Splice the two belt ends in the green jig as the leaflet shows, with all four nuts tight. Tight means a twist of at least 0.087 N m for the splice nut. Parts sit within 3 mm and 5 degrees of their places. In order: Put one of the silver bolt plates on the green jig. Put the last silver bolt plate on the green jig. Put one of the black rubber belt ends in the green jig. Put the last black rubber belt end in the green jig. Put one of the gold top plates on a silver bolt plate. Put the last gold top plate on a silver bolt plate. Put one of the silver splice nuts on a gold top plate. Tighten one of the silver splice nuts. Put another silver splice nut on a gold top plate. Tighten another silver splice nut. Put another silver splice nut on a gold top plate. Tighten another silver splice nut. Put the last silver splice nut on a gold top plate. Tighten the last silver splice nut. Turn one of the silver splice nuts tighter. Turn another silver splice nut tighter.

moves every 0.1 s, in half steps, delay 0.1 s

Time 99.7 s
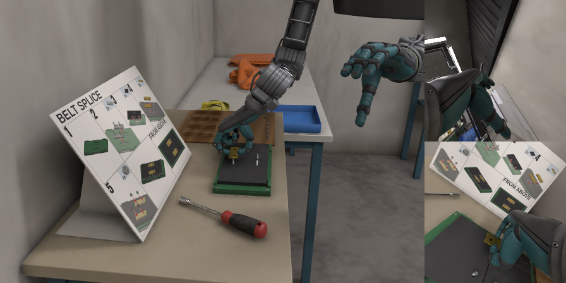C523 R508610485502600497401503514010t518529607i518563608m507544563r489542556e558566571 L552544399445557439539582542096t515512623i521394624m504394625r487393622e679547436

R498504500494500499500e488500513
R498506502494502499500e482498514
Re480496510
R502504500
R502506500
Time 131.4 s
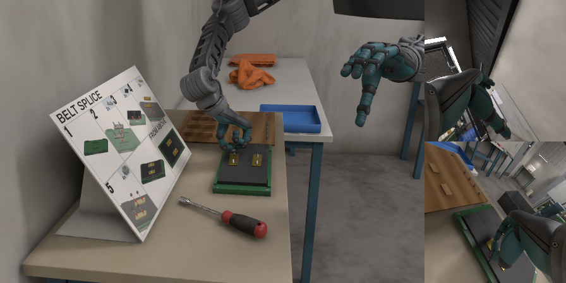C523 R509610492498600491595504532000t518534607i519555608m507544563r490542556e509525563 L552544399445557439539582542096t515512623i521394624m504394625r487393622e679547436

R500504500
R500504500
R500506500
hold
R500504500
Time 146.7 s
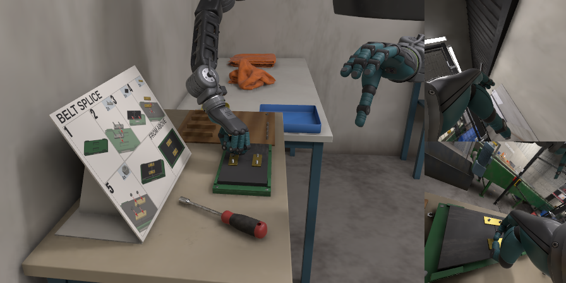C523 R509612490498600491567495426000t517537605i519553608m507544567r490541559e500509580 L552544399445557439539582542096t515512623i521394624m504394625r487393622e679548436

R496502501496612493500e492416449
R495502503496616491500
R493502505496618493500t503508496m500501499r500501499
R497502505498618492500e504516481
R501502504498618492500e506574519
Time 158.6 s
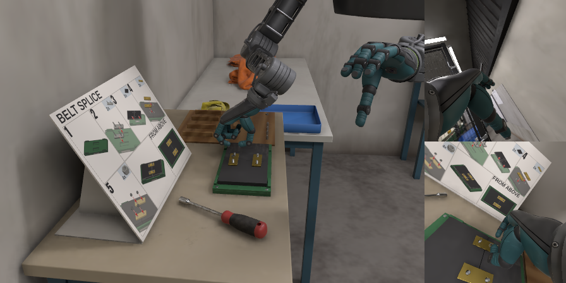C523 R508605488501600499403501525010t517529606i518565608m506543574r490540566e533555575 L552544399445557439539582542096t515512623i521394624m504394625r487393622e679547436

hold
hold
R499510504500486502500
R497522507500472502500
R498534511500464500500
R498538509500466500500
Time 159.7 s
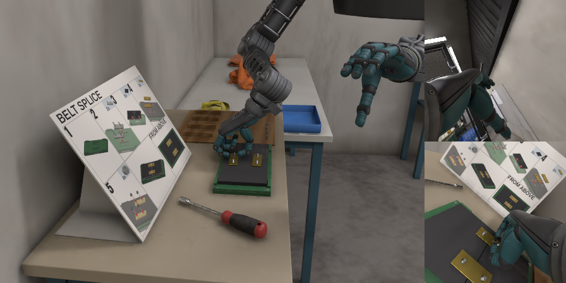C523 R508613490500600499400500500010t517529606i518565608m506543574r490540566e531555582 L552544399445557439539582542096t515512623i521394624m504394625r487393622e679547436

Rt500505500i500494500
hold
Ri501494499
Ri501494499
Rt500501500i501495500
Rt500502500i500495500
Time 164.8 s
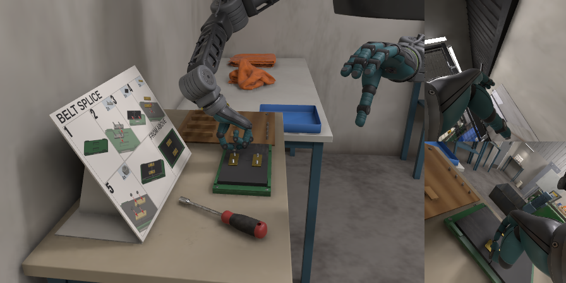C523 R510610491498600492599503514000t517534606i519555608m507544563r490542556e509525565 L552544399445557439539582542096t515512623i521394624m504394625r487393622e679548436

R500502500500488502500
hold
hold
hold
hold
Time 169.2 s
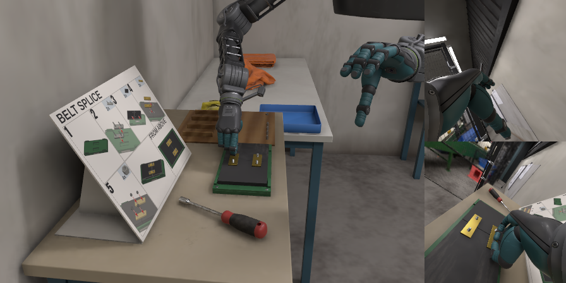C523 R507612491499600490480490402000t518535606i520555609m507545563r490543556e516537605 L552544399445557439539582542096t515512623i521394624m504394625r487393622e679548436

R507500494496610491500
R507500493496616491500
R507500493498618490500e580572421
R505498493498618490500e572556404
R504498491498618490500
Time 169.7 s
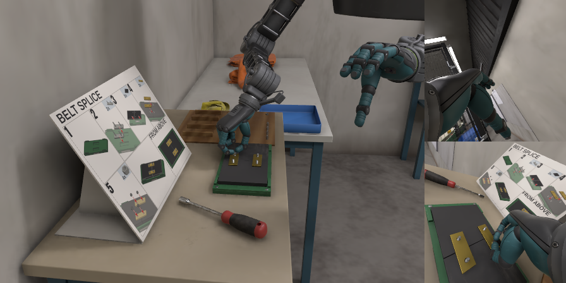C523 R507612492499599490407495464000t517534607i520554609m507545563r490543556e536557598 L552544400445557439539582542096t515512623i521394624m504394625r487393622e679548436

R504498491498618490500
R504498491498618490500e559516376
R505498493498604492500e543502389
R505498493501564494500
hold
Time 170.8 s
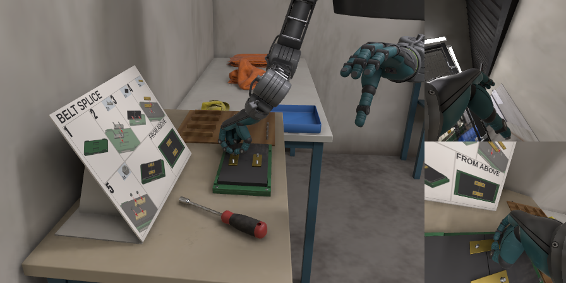C523 R508613492498599490426505567000t517535607i520555609m507545563r490543556e553564568 L552544400445557439539582542096t515512623i521394624m504394625r487393622e679547436

R501502504502476502500t500497500i500503500
R501502506503446504500t500495500i500505500
R499500506502412508500t500498500i500506500m500499502r500499502
R497500505502388510500i499504499m500499505r500499505e443484613
R498502502502382510500i499501499m500500506r500499505
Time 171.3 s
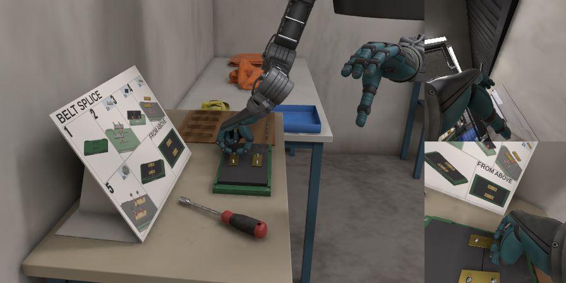C523 R508613493499600491410503544006t517532607i520559609m507545563r490543556e548564579 L552544399445557439539582542096t515512623i521394624m504394625r487393622e679547436

R498502502502382510500m500500506r500499505e428454608
R500502502502382508500m500500506r500499505
R498502502502382508500m500499505r500499504
R498500500499384506500r500499503e420422559
R498500500499392506500
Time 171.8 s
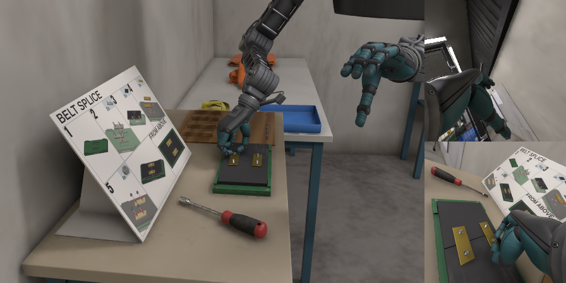C523 R508613493498600492415494447005t517532607i518561608m507544572r490541564e531553603 L552544399445557439539582542096t515512623i521394624m504394625r487393622e679547436

R498500500499402504500
R500502500501414504500i499499500
R500502502500428502500e434422477
R498500502500438502500
R498500502500444502500i500498499
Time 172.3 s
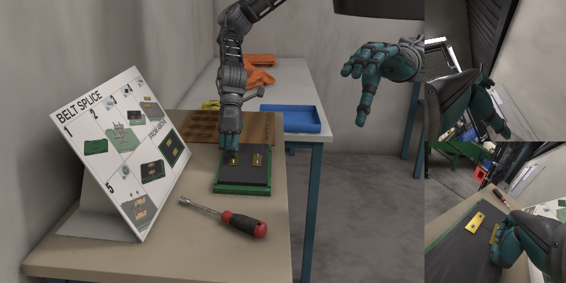C523 R508613492499600492490492401006t517532607i518562609m507543574r490540566e513534605 L552544399445557439539582542096t515512623i521394624m504394625r487393622e679548436

R500500500500444502500
R500500500500442502500i500497498
R502498500499440504500
R504498497499438504500i500497498e508526470
R504498497499428504500i500497499e517540462
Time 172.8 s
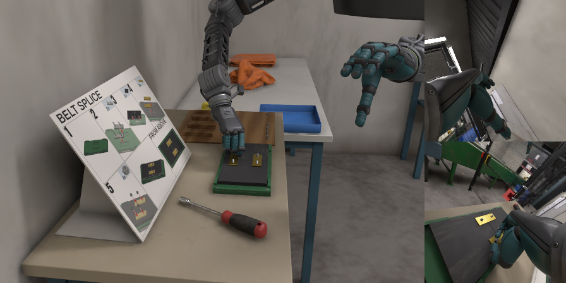C523 R508613492499600491539493408006t517532607i518562608m507543574r490540566e507526597 L552544399445557439539582542096t515512623i521394624m504394625r487393622e679547436

R502498498501408506500
R502498498500392508500
R501498496500384510500i500501501
R504500497500382510500
R502502498502380510500e512480379
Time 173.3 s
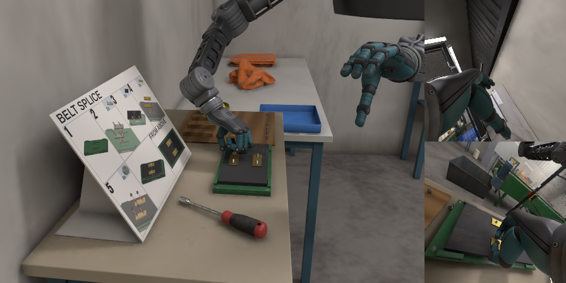C523 R509613492500600491589496455004t517532607i518559607m507543574r490540566e509532580 L552544399445557439539582542096t515512623i521394624m504394625r487393622e679548436

R500500500502398510500
R498498498503440505500
Rt500501500
hold
R500502500500500502500t500501499
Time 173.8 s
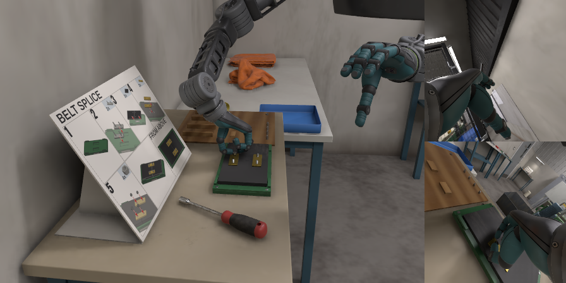C523 R510613492501600491595502530005t518532607i518560608m507544574r490540566e512529562 L552544399445557439539582542096t515512623i521394624m504394625r487393622e679547436

Ri500496500
R499500496498500502500i500495500
R496498493498502502500i501495500
R496496493i501495500
R499498496500504500500i501495500
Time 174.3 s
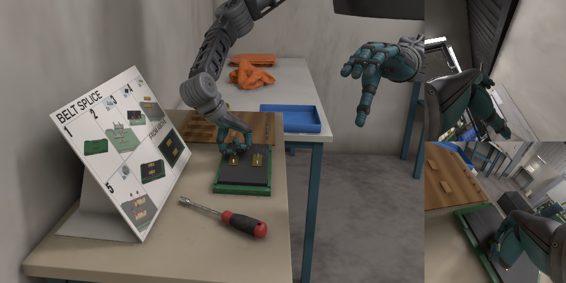C523 R509613491499600491595504530002t518533606i519556608m507543574r490540566e512529561 L552544399445557439539582542096t515512623i521394624m504394625r487393622e679547436

Rt500502500i500498498
R498500498500504500500t500505498i500496496m500500498r500500498
R498500498500508500500t501507497i501494495m500500497r500500497
R500498498500518498500i502492495m500500497
R500500498499550496500t501507497i502491494m500500497r500500497
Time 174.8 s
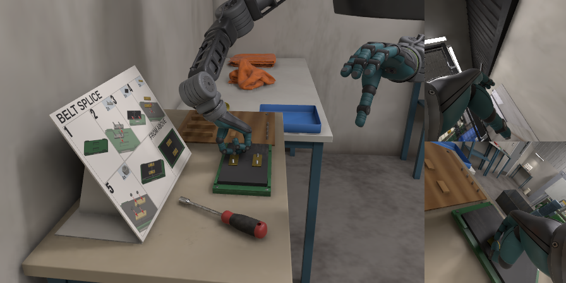C523 R509613491499600491596504527000t518535606i518556609m507544573r490540565e512529562 L552544399445557439539582542096t515512623i521394624m504394625r487393622e679547436

R498500498499586494500t500507497m500500497r500500497e486512580
R498500500498610492500m500500497
R498500500498616490500i502491495m500500497r500500497
R498500500496616489500e500508612
R498500500496614489500i501490494m500500497r500501497
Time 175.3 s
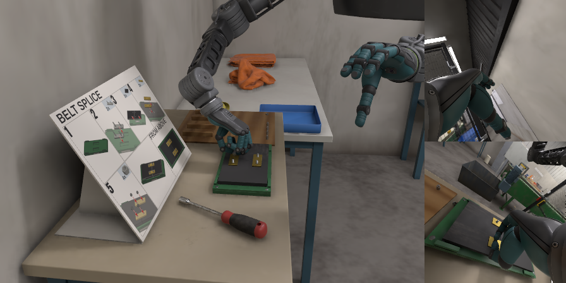C523 R508613490498600492590498457000t518535605i519556609m507544568r490540560e510532581 L552544399445557439539582542096t515512623i521394624m504394625r487393622e679548436

R498500500498602490500
R498500500498586492500m500500497
R500500500497574495500m500501498r500501499e512506549
R502500500497570495500e531532545
R504500497496570493500e555562542
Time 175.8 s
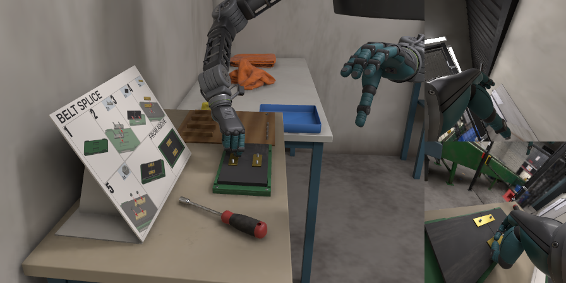C523 R508613491498600491535492407000t518535605i518556609m507544564r490541557e510531600 L552544399445557439539582542096t515512623i521394624m504394625r487393622e679547436

R502498498498570492500
R503498495499574494500e572572522
R503498493499584494500
R503498493496596493500
R503498493496606491500
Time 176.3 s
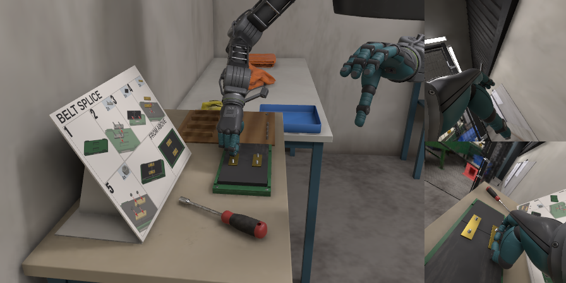C523 R507612491498600490466490406001t517534606i518555609m507545563r490542556e526547607 L552544400445557439539582542096t515512623i521394624m504394625r487393622e679547436

R503498493498614490500
R501498494498618488500
R501498494498620488500e590550400
R503500495500620488500e554528391
R503500495500618490500e528510386
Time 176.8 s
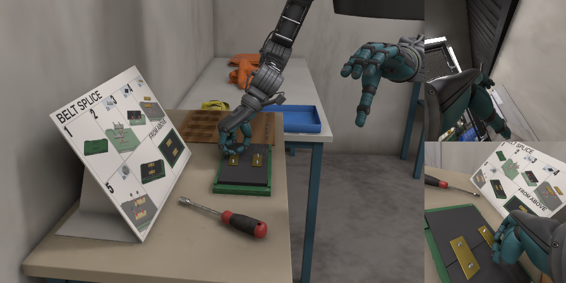C523 R508613492499599489403496475000t516534607i519554608m507545563r490542556e552565593 L552544400445557439539582542096t515512623i521394624m504394625r487393622e679547436

R503498495500618490500
R505498493500616488500t503509495i502493495r500501499e528490376
R507498493500582490500
R507498493501538496500
R508502500504508497500t501505498i500495498
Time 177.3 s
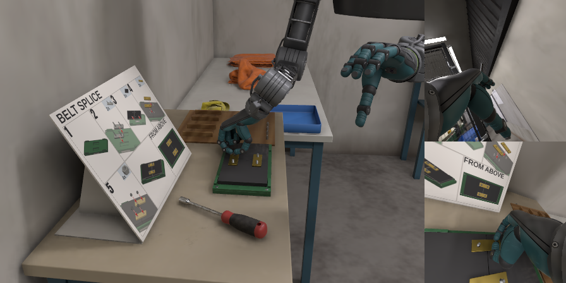C523 R508613492498599489420505560000t516535606i519555608m507545563r490543556e559565567 L552544399445557439539582542096t515512623i521394624m504394625r487393622e679548436

hold
Rt500502502i499501502m499499511r500497511
R500500498t500503502
hold
R500500502t500503500i500499500m500500502
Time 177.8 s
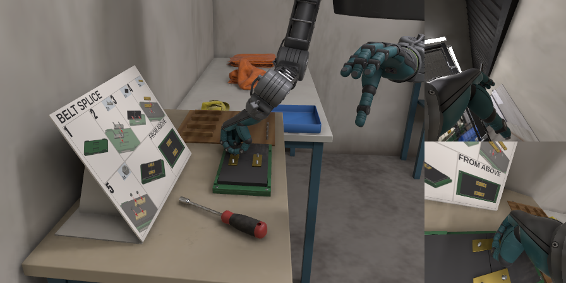C523 R509613491498599490425505566000t518540606i519552608m506543571r490540564e559565565 L552544399445557439539582542096t515512623i521394624m504394625r487393622e679548436

R499498504t500501500i500501500m500500501
R500496508502500500500t500496500i499505500
R500494510502498500500t500493500i499508500
R500494508502488500500
R499498504500472502500
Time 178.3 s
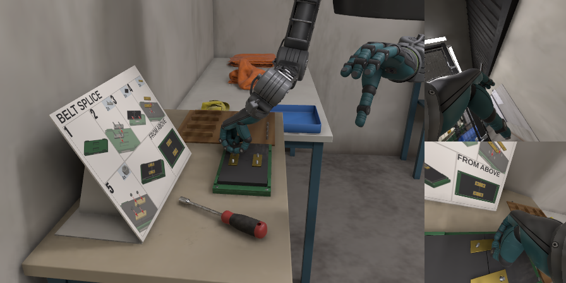C523 R509612492498600491425505566000t517537607i518557608m506543574r490540566e559565566 L552544399445557439539582542096t515512623i521394624m504394625r487393622e679548436

R498500500501438506500
R498500498502406508500t500499499
R500500500502388510500e446492615
R500500500502384510500
R500502498500384510500e426462611
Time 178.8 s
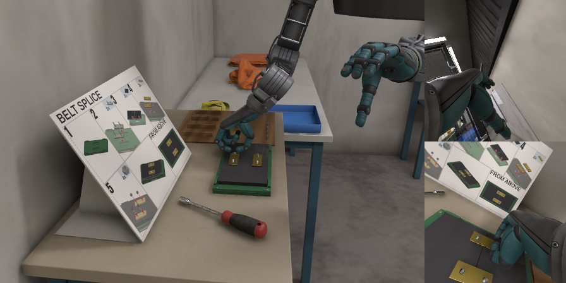C523 R508611493499600491403501523004t517534606i518561608m506543574r490540566e552566584 L552544399445557439539582542096t515512623i521394624m504394625r487393622e679548436

R499500496500384510500
R498500498500382508500
R500500498500384508500e406426562
R500500498500392508500
R500498498499402506500
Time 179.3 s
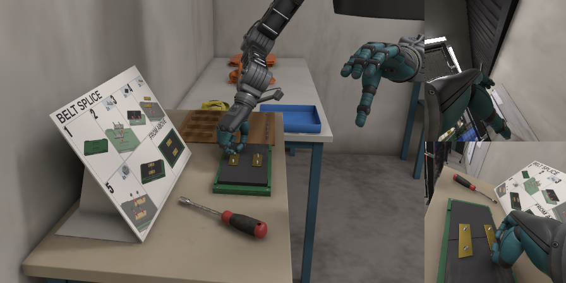C523 R508612492498600492429493430004t517533606i518561608m506543574r490540566e532553605 L552544399445557439539582542096t515512623i521394624m504394625r487393622e679548436

R500498498499412506500
R496498499499422504500
R496500499501428504500
R496500499501432504500
R500498498501432506500
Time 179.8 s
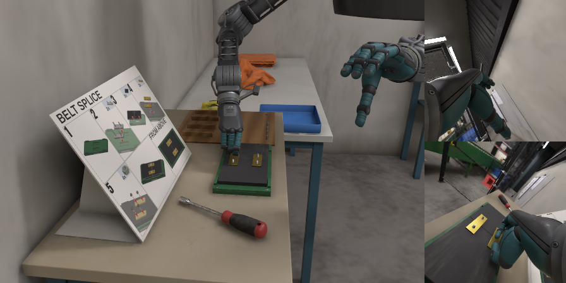C523 R508611491498600491506491401004t517533606i518561608m506543574r490540566e514535604 L552544399445557439539582542096t515512623i521394624m504394625r487393622e679548436

R502498498501430506500
R502498498501428506500
R502500498501416506500
R502502500502400508500e493500416
R502500498500388510500
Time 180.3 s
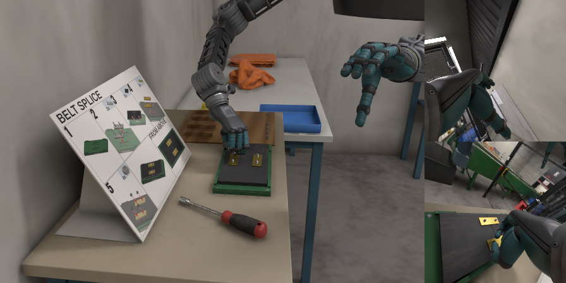C523 R508612491497600491563495423004t517533606i518561608m506543574r490540566e510533593 L552544399445557439539582542096t515512623i521394624m504394625r487393622e679548436

R500500498502384510500
R502502500502382510500e505482383
R502502502504384511500
R498502502502384512500
R498504502504386511500
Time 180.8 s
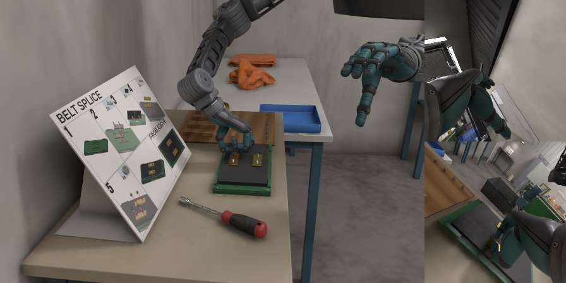C523 R509612490499599489599503510004t517533606i518561608m506543574r490540566e511529567 L552544399445557439539582542096t515512623i521394624m504394625r487393622e679547436

R498502500504420509500
R500502500503462505500
hold
hold
R500500500
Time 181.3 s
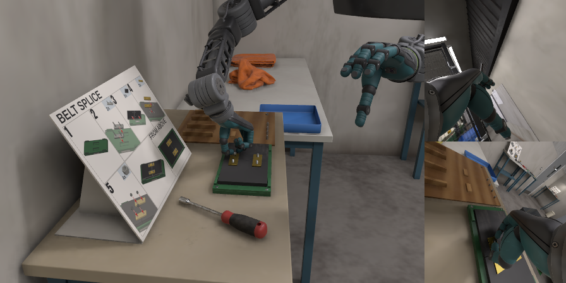C523 R510613491499600490578507562004t517533606i518561608m506543574r490540566e514527555 L552544399445557439539582542096t515512623i521394624m504394625r487393622e679547436

Rt500505501i500494500
R498500500500502502500
R498500500500504500500t500504500i501494499
R498502500500504500500t500497499
R500502500500504500500t501500498i501496497r500500499e496494501
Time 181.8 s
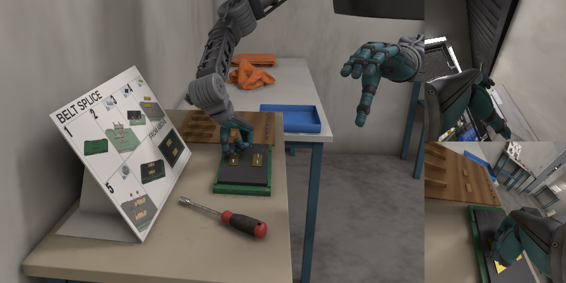C523 R509613491498600490579507561000t517536607i518557609m506543574r490540566e514527555 L552544399445557439539582542096t515512623i521394624m504394625r487393622e679547436

R500502500500504500500t501503497i501494496m500500497r500500497
R498500498500506500500t501507497i501492496
R498500500500512498500m500500497r500500497
R498500498500530498500t501507497m500500497r500500497
R498500498499568494500m500500497
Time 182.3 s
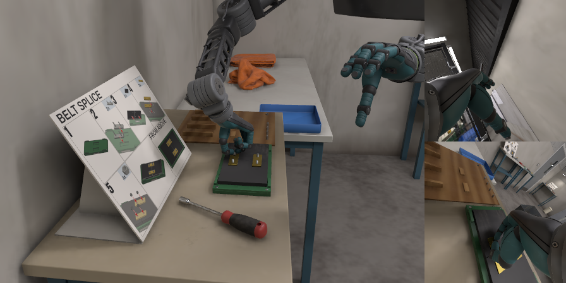C523 R509613491498600490582507556000t518535606i518556608m506543571r490540563e513527556 L552544399445557439539582542096t515512623i521394624m504394625r487393622e679548436

R498500498498600492500m500500497r500500497
R496500501498616490500i502492495m500500497e484520601
R498500500498618488500m500500497r500501497
R498502500498618488500
R498502502498616488500m500501497r500501498e500510612
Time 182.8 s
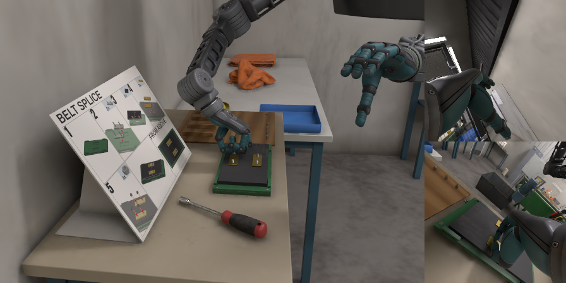C523 R509613490498600491598501480000t518535606i519556609m506543566r490541559e510531574 L552544399445557439539582542096t515512623i521394624m504394625r487393622e679547436

R498502502498608490500
R498502502498600492500r500501498
R500502502496588493500
R500502502496576493500
R502502502497568495500e510504539
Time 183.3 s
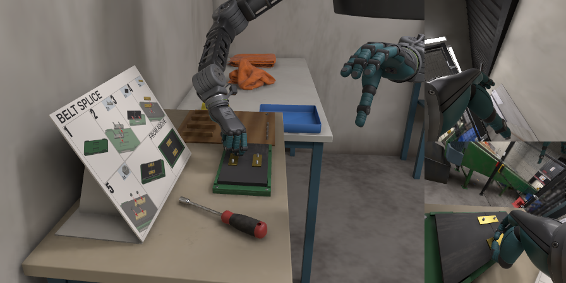C523 R507612491498600492545494411000t518536606i520556609m506544563r490542556e510532597 L552544399445557439539582542096t515512623i521394624m504394625r487393622e679547436

R502502502499564494500
R504502499499564494500
R504500499499566494500
R504500499497568495500
R504502499499580494500
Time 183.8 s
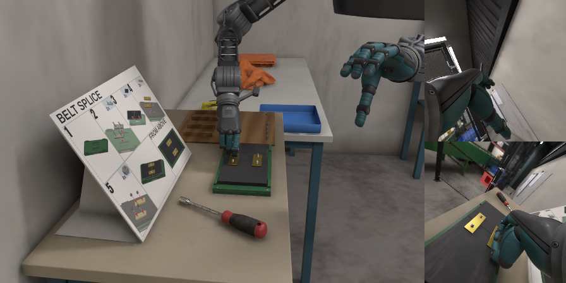C523 R507612491499600491490491401000t518535606i519556608m506544563r490542556e515537605 L552544399445557439539582542096t515512623i521394624m504394625r487393622e679547436

R502502498498598492500
R502500498498612492500
R502500500498618492500
R502500500498618490500
R502500500498620490500
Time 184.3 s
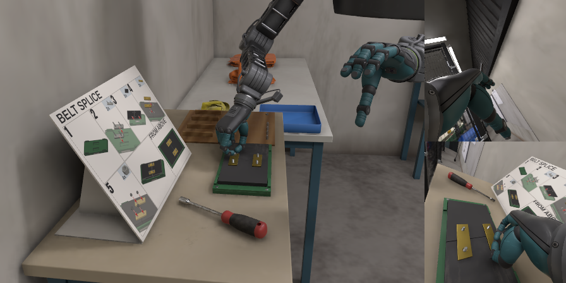C523 R507613492499600491419494442000t518535606i520555608m506544563r490542556e536556602 L552544400445557439539582542096t515512623i521394624m504394625r487393622e679547436

R502500500500620490500e576544391
R504500497500618492500
R504500497501586494500
R504500497502542498500
hold
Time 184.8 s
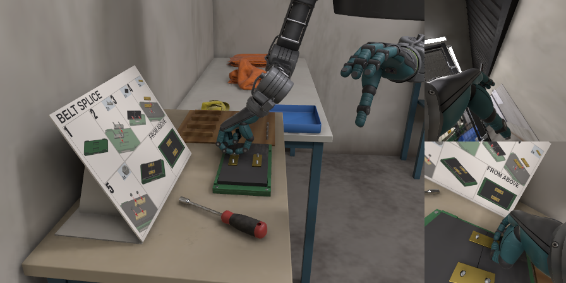C523 R508613493499599490404502528000t517535606i520555608m506544563r490542556e554566579 L552544399445557439539582542096t515512623i521394624m504394625r487393622e679548436

hold
hold
hold
Ri500494496m500501499r500501500
R501498496500492500500t501503498i500497498
R501498496500478502500t500499500i501500500m500499500r500499500
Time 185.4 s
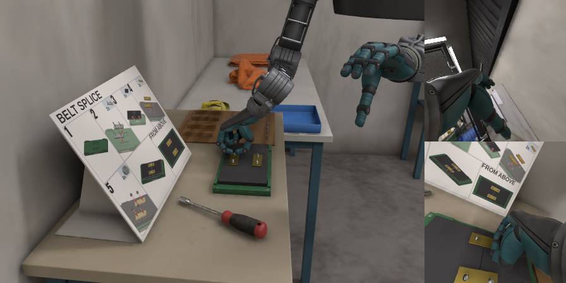C523 R508613493498600491407502537000t517535606i520555608m506544563r490542556e555566577 L552544399445557439539582542096t515512623i521394624m504394625r487393622e679548436

R501496494501448504500t500497500i501502500m500499501r500499500e469492551
R499496496502414508500t500496501i500503500
R498498500502390510500t500498500
R500500502502382510500i499504500m500500504r500499504e425458605
R500500500502382510500t500501500m500500506r500499505
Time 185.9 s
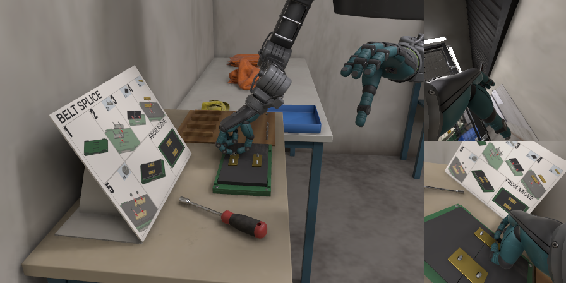C523 R508612492498600491400498495004t517532607i519558608m506544563r490542556e546563591 L552544399445557439539582542096t515512623i521394624m504394625r487393622e679547436

R498500498500382508500m500499507r500500507
R500500500500388508500m500500506r500499506e408420551
R500500500500394508500m500500505r500499505
R498498500501404506500i499500500
R496498501501418504500
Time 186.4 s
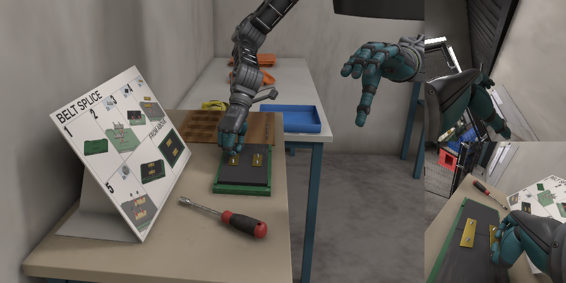C523 R508612491497600491459491409005t517533607i519561608m506543573r490540565e525547606 L552544399445557439539582542096t515512623i521394624m504394625r487393622e679548436

R496498501501430504500
R498500500499434504500
R498500498501434504500
R498500498501434504500
R502498498501434504500
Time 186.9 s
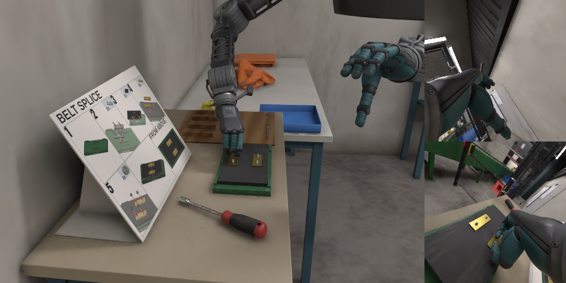C523 R508612490497600491521491403005t517533607i518561608m506543574r490540566e511531601 L552544399445557439539582542096t515512623i521394624m504394625r487393622e679548436

R502498498501428506500
R502498498502412508500
R502500498502396508500e495500413
R502500500502386510500
R500500500502384510500
